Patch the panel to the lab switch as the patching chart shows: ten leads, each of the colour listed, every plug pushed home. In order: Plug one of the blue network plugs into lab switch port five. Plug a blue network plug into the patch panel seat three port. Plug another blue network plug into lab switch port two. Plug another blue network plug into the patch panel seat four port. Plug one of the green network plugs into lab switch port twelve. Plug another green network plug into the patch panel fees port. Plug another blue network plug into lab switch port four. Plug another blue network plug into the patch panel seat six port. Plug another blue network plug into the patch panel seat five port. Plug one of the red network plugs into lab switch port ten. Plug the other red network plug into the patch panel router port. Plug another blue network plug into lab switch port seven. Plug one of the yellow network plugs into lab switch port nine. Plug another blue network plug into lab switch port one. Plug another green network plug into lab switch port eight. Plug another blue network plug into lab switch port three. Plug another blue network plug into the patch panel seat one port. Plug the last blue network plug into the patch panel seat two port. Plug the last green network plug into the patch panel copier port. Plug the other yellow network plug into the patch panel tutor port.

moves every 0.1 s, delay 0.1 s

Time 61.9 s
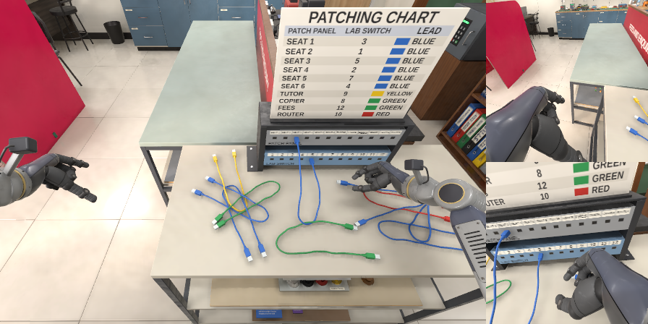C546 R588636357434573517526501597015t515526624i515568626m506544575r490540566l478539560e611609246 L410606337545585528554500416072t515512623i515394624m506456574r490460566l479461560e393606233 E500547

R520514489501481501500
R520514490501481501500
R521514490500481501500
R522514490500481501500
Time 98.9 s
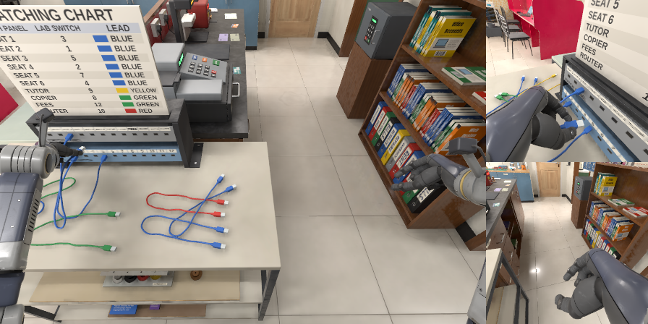C546 R595608338455585528552500585015t515525624i515568625m506543574r490540566l478539559e595623250 L376620375516574565597499477001t515464625i516441626m507455562r490457556l478458551e401613261 E500547

L484496518499483500500t502485495i502514495e499484530
L488503520499485500500
L494508521500489500500t502484494i503516494
L498511520500493500500t502481493i503519493
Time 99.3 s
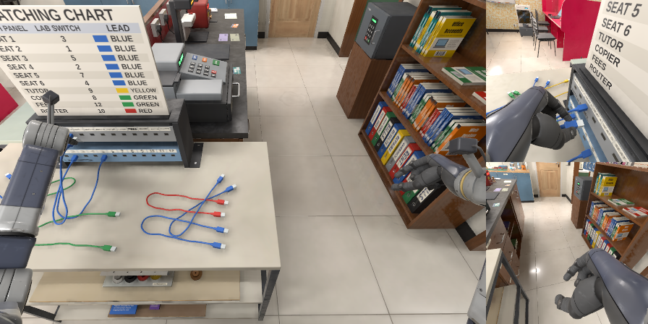C546 R595607338455585528553500585015t515525624i515568625m506543574r490540566l478539559e595623250 L369619384501575566600498500001t515464625i516440626m507455562r490457556l478458551e400606274 E500547

L500509515500496501500t503479491i504521491
L500504509500498501500t502482493i503519493
L500502503t502484494i503517494
Lt502486495i502514495
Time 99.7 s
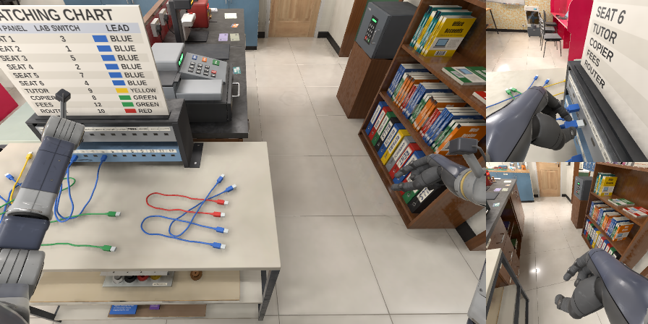C546 R595608338455585528552500585015t515525624i515568625m506543574r490540566l478539559e594623250 L369623390497575566600499506001t515464624i516441626m507455562r490457556l478458551e403603281 E500547

L501499499
hold
hold
hold
hold
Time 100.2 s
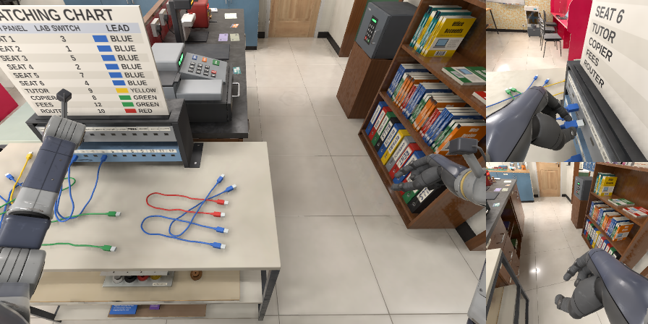C546 R595608338455585528552500585015t515525624i515568625m506543574r490540566l478539559e594623250 L369623390497575566600499506001t515464624i516441626m507455562r490457556l478458551e403603281 E500547

hold
L500498498500498500500
L500498498500496500500
hold
hold
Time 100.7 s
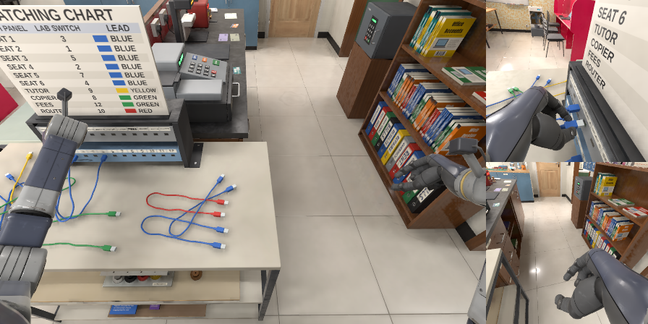C546 R595607338455585528552500585015t515525624i515568625m506543574r490540566l478539559e594623250 L369622390495575565600499509001t515464624i516441626m507455562r490457556l478458551e404602282 E500547

L500499499
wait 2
L501499500
L501498501
L500498502
L500499503
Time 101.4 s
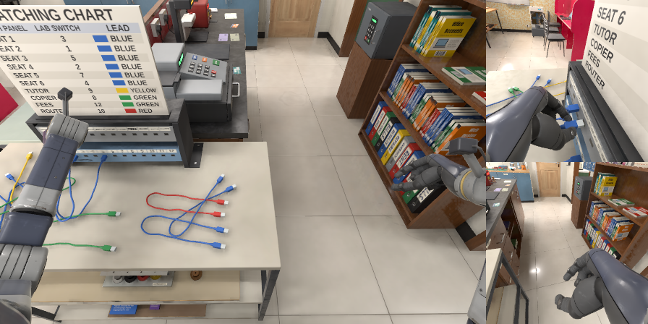C546 R595608338455585528552500585015t515525624i515568625m506543574r490540566l478539559e594623250 L369622391495575565600499509001t515464624i516441626m507455562r490457556l478458551e404602283 E500547

hold
hold
hold
L501500499502499500500
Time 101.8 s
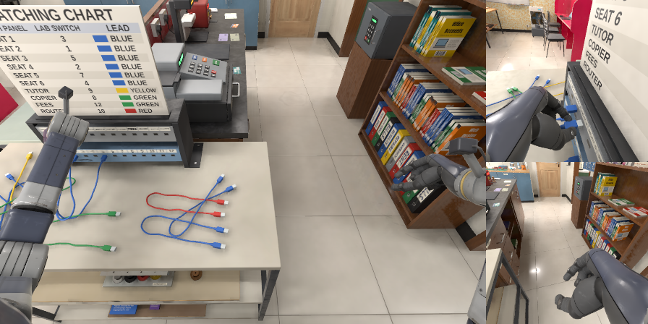C546 R595608338455585528552500585015t515525624i515568625m506543574r490540566l478539559e594623250 L369622392495575565600499509001t515464624i516441626m507455562r490457556l478458551e404601284 E500547

L502500499504499500500
L502500499
L501500500
L501499502501499500500
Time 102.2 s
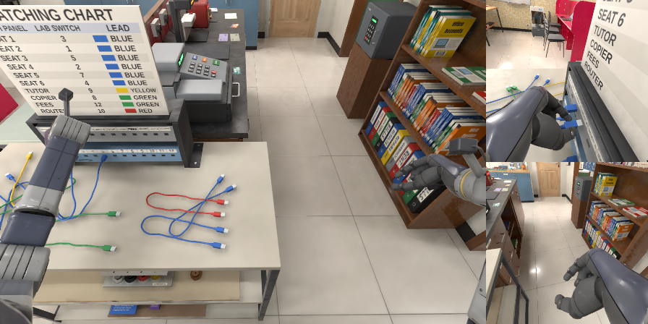C546 R595607338455585528552500585015t515525624i515568625m506543574r490540566l478539559e595623250 L369622392494573568599499510001t515464624i516440626m507455562r490457556l478458551e404603283 E500547

L502499503
Lt503483494i503517493
Lt503481493i504521492
Lt503478491i504523490
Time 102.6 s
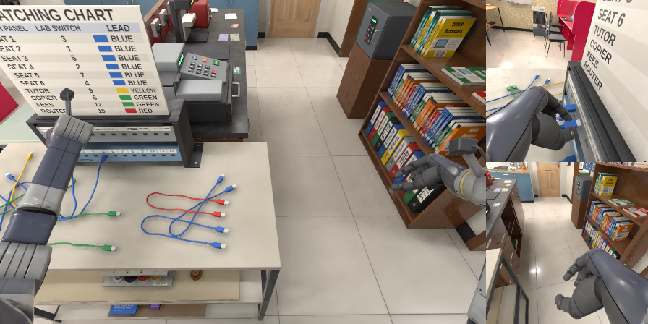C546 R595607338455585528552500585015t515525624i515568625m506543574r490540566l478539559e595623250 L369622393493573568599499511001t515464624i516440626m507455562r490457556l478458551e405602284 E500547

Lt503475490i504525489
Lt503474488i502529486
L502498501500500500500t504469485i500533482m500500501
L503499502500499500500t507463480i506539477
